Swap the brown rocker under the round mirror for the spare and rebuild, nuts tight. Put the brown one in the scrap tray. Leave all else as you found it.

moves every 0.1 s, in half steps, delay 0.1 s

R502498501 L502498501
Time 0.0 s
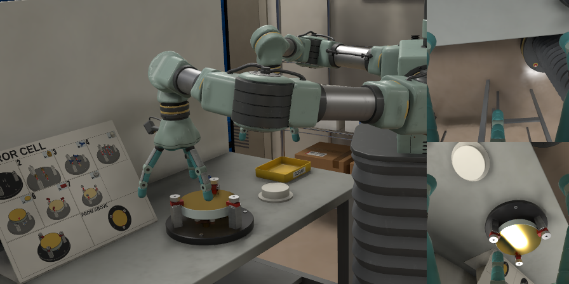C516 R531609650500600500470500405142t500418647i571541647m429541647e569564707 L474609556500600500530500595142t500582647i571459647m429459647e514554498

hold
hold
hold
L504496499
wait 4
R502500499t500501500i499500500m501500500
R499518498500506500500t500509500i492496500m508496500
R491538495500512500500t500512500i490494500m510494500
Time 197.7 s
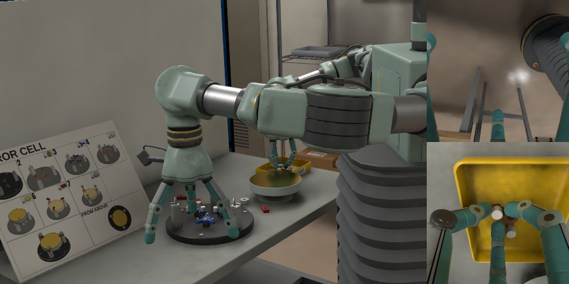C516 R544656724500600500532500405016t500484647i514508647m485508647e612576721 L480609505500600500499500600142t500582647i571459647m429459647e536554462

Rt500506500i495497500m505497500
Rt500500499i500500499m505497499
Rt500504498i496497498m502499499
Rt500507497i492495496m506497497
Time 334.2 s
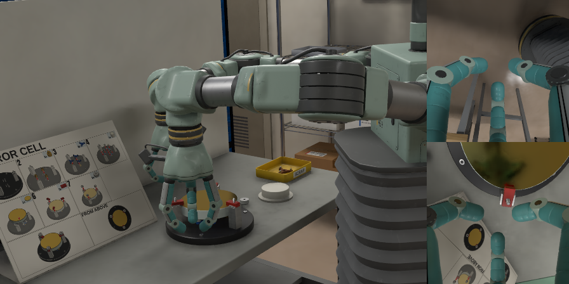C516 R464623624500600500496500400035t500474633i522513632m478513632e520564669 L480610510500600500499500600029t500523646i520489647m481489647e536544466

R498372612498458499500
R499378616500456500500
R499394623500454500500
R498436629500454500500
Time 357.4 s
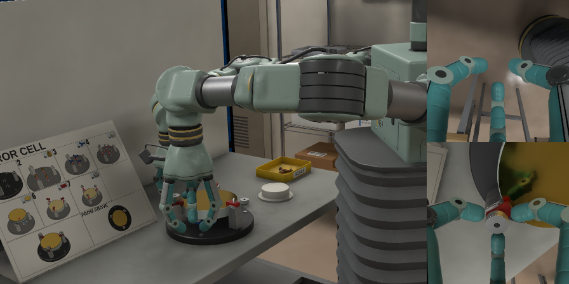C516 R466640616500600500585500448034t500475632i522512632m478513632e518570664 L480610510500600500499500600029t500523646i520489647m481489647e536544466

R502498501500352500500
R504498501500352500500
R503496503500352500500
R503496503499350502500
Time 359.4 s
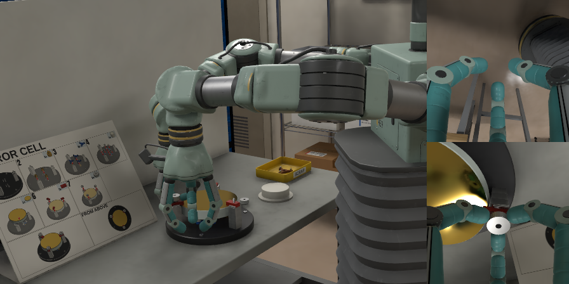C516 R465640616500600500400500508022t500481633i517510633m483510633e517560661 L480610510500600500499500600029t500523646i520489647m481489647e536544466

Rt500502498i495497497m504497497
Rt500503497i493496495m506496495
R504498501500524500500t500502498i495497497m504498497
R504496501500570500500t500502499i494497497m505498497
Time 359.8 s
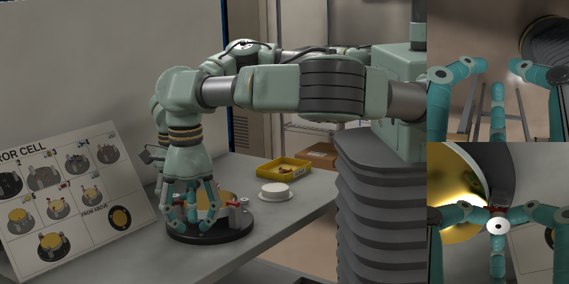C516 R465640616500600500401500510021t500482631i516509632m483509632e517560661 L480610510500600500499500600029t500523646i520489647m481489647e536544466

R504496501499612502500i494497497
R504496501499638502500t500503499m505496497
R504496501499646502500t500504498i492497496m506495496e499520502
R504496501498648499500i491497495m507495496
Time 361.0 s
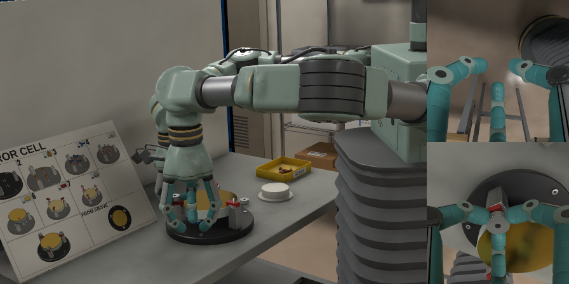C516 R465640616500600500577500564020t500482632i516508632m485510632e517566663 L480610510500600500499500600029t500523646i520489647m481489647e536544466

R504496501500648500500
R504496501500648500500
R504496499500650500500
R504496499500650500500
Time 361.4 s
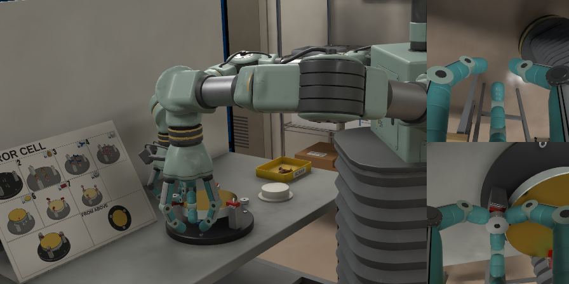C516 R465640616500600500599500486020t500481632i516508632m484509632e518569664 L480610510500600500499500600029t500523646i520489647m481489647e536544466

R504496499500650500500e499530496
R502496501500650500500
R502496501500650500500
R502496501500650500500
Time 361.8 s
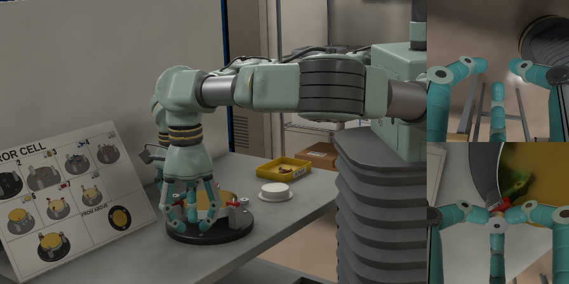C516 R466640616500600500556500417020t500481632i515508632m484509632e518573664 L480610510500600500499500600029t500523646i520489647m481489647e536543466

R502494501500650500500
R504496501500650500500
R504496501500650500500
R504496501500648500500t500505497i492497495m507495494
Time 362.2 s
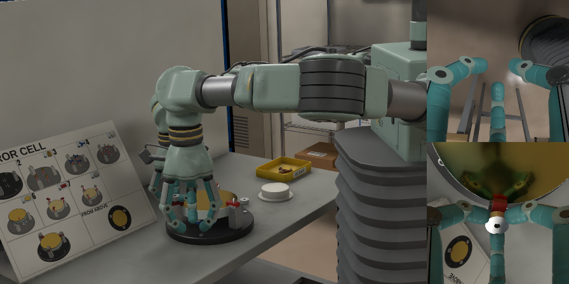C516 R465640616500600500475500403020t500481632i515508632m484509632e518577664 L480610510500600500499500600029t500523646i520489647m481489647e536543466

R504496501500630500500t500502499i496499498m504497498
R504496501500600500500t500499500i500499500m501500500
R504496501500564500500t500498500i501501500m499501500
Rt500497500i502501500m498501500
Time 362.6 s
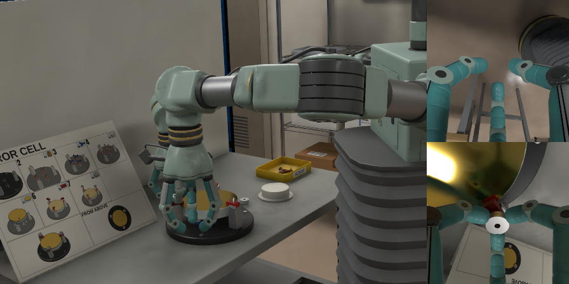C516 R466640616500600500423500436023t500480632i517508633m483510633e518580664 L480610510500600500499500600029t500523646i520489647m481489647e536543466

Rt500496500i503502499m497501499
Rt500496500i505503499m496501499
Ri504503500m497502500
hold
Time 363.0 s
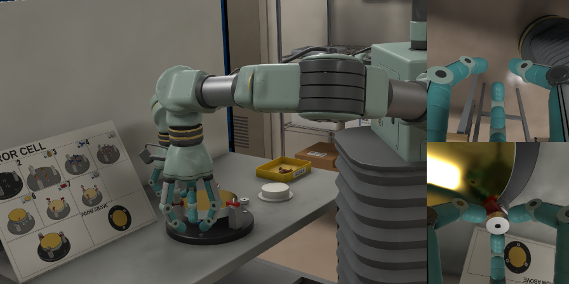C516 R466640616500600500420500440031t500476632i521511632m479511632e518580664 L480610510500600500499500600029t500523646i520489647m481489647e536543466

R504498501
hold
R504498501500476500500
R504498501500430500500
R504498501500388500500
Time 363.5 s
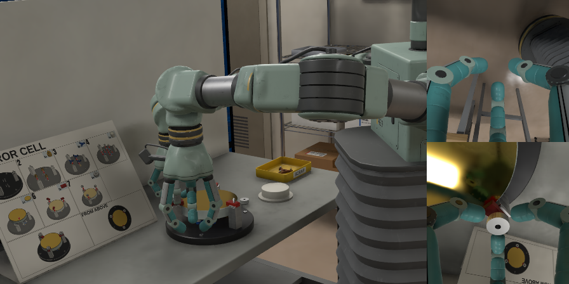C516 R466640616500600500428500431033t500475632i521512632m479512633e518579664 L480610510500600500499500600029t500523646i520489647m481489647e536543466

R502496501500362500500
R502496501500354500500
R502498501500352500500
R502498501500352500500
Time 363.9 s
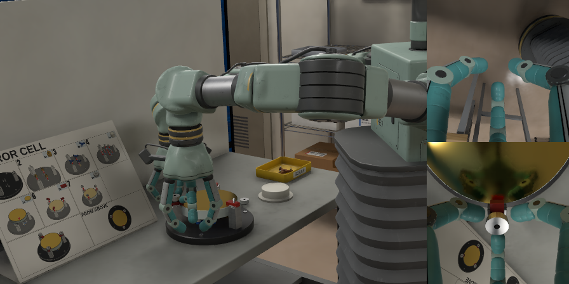C516 R466640616500600500498500400033t500475632i521512632m479512633e518575664 L480610510500600500499500600029t500523646i520489647m481489647e536543466

R502498501500352500500
R502496501500350500500
R502496501500350500500
R501496502500350500500
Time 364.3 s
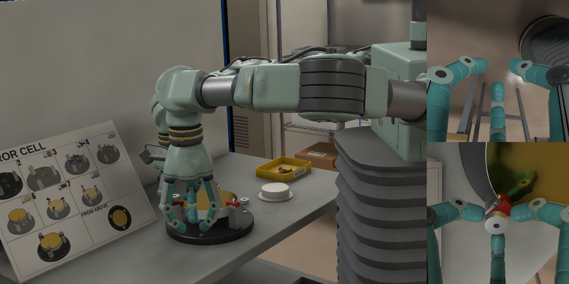C516 R466640616500600500573500431033t500475632i521512632m479512633e518571663 L480610510500600500499500600029t500523646i520489647m481489647e536543466

R501496502500350500500
R503496503500352500500
R504496501500352500500
R504498501500352500500
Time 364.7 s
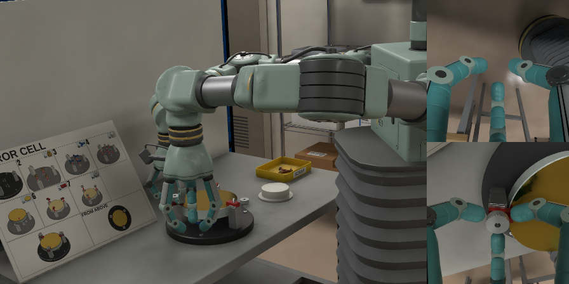C516 R465640616500600500600500508033t500475632i521512632m479512633e517568663 L480610510500600500499500600029t500523646i520489647m481489647e536543466

R502496501500350500500
R504498501500350500500
R502496501500350500500
R504498501498350499500
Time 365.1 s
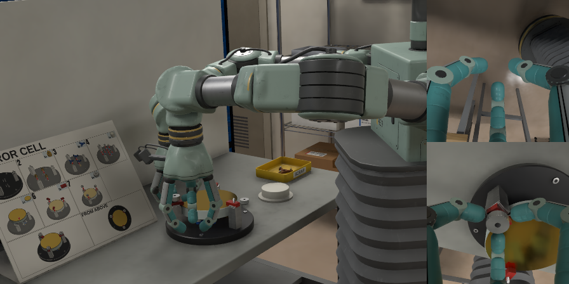C516 R465640616500600500561500579033t500475632i521512632m479512633e517565662 L480610510500600500499500600029t500523646i520489647m481489647e536543466

R504498501500350500500
R501498502500350500500
R504498501500352500500
R502498501500352500500
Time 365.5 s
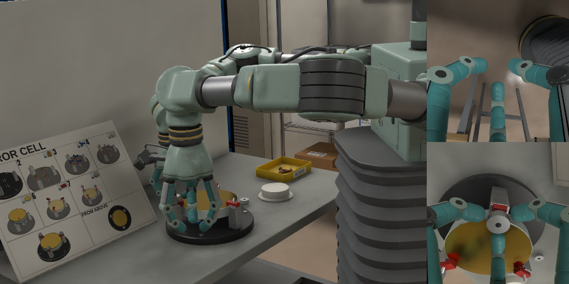C516 R465640616500600500482500598033t500475632i521512632m479512633e517562662 L480610510500600500499500600029t500523646i520489647m481489647e536543466

R504498501500352500500
R504496501500350500500
R504496501500350500500
R504496501500368500500t500506500i496498500m504497500
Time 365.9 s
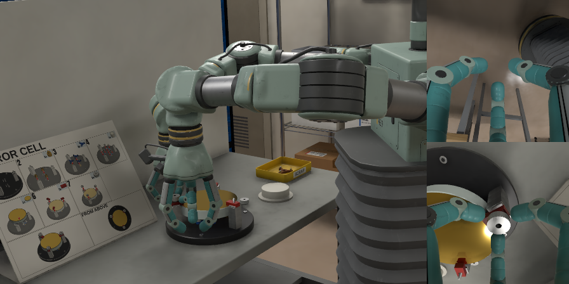C516 R466640616500600500415500553033t500475632i521512632m479512633e517560661 L480610510500600500499500600029t500523646i520489647m481489647e536543466

R504498501500400500500
R504498501500438500500i496498500m504497500
R504498501500468500500t500503500i496498500m505498500
Rt500502501i496498500m502499500
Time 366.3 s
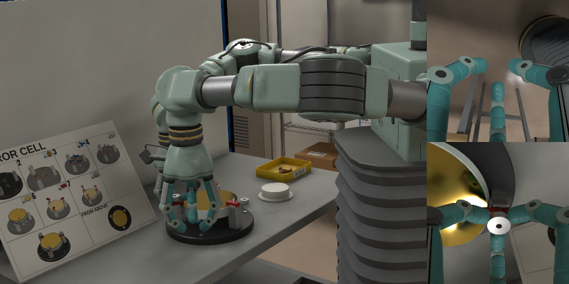C516 R466640616500600500400500510023t500481632i518510633m482510633e517559661 L480610510500600500499500600029t500523646i520489647m481489647e536543466

Rt500498501i500499500
Rt500500499i497498498m504498497
Rt500503497i494496495m508496495
R504498501500508500500
R504498501500546500500t500502499i495497497m505498497
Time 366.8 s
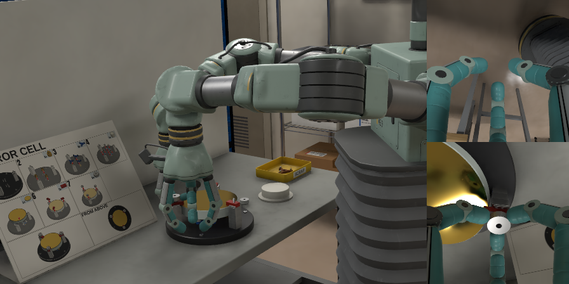C516 R466640616500600500400500508021t500482632i517509632m483508632e517559661 L480610510500600500499500600029t500523646i520489647m481489647e536543466

R504496499500592500500m506498497
R504496499500628500500t500502499i494498497
R504496499500644500500e497522497
R504498499499648502500t500503498i492497496m507496496
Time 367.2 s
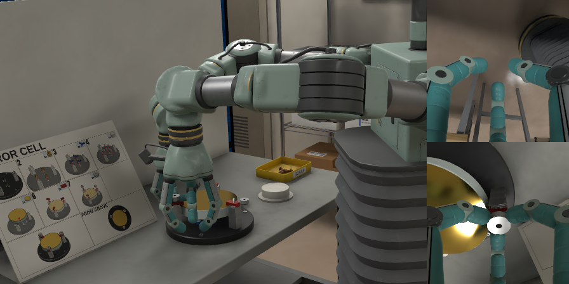C516 R466640616500600500416500554021t500482632i517509632m484509632e517561661 L480610510500600500499500600029t500523646i520489647m481489647e536543466

R504498501499650502500i491497495m507495495
R504498501499650502500t500504498i490497495m508495495
R504498501500650500500
R502496501500650500500
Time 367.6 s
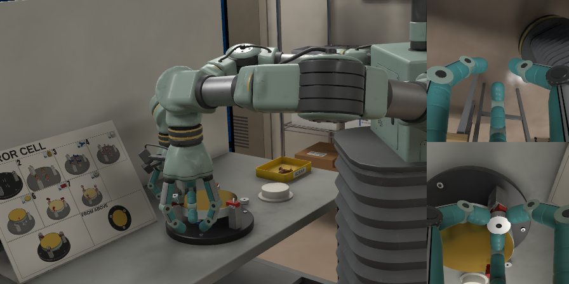C516 R466640616500600500483500599020t500482631i517509632m484508632e517563662 L480610510500600500499500600029t500523646i520489647m481489647e536543466

R502496501500650500500
R502496501500650500500
R502496501500648500500
R504496501500648500500
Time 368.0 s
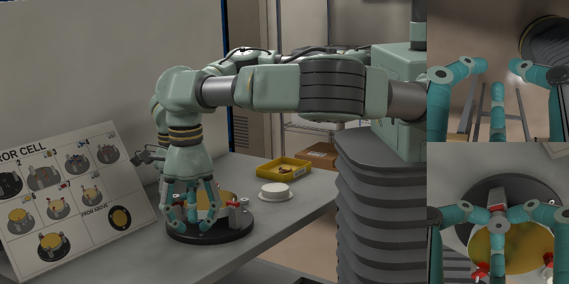C516 R465640616500600500562500578020t500482632i517509632m484508632e517566662 L480610510500600500499500600029t500523646i520489647m481489647e536543466

R504494501500650500500
R504494501500650500500
R506496502500650500500
R506496502500650500500
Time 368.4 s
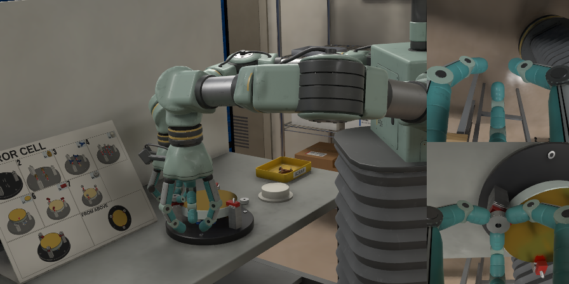C516 R465640616500600500600500507020t500482632i517509632m484508632e517568663 L480610510500600500499500600029t500523646i520489647m481489647e536543466

R506496502502650501500
R506496502502650501500
R506496500500650500500
R504496499500650500500
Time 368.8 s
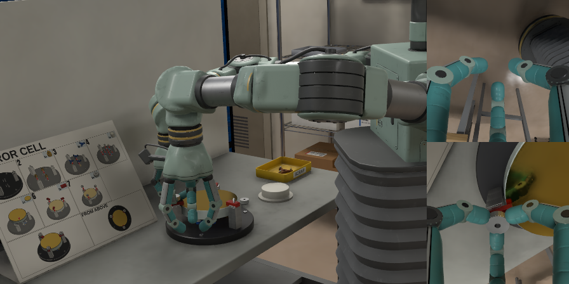C516 R465640616500600500572500430020t500481632i516508632m484508632e518571664 L480610510500600500499500600029t500523646i520489647m481489647e536543466

R504496501500650500500
R504496501500650500500
R504496501500650500500
R504496501500650500500
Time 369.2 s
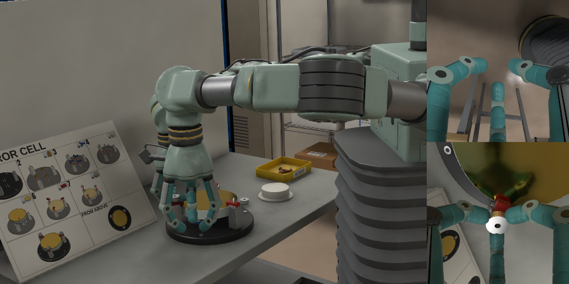C516 R465640616500600500496500400020t500482632i516509632m484508632e518575664 L480610510500600500499500600029t500523646i520489647m481489647e536543466

R504496499500644500500t500504498i494498497m507497496e500534492
R504496501499616502500t500501499i498499499m502499499
R504498501499582502500t500499500i501500500m499500500
R504498501500544500500t500497500i502501500m498501500
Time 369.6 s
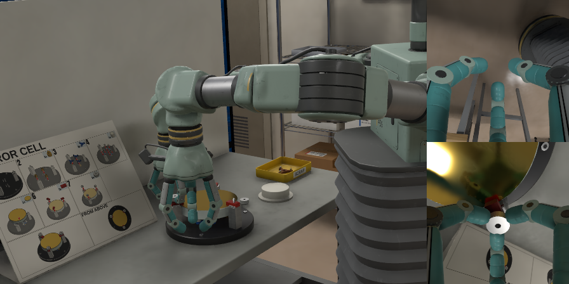C516 R466640616500600500429500430021t500481632i517509632m483509633e518580664 L480610510500600500499500600029t500523646i520489647m481489647e536544466

R504498501500520500500t500496500i502502500m497501500
Rt500495500i503503499m497501499
Ri503503500m496502500
Rm498502500
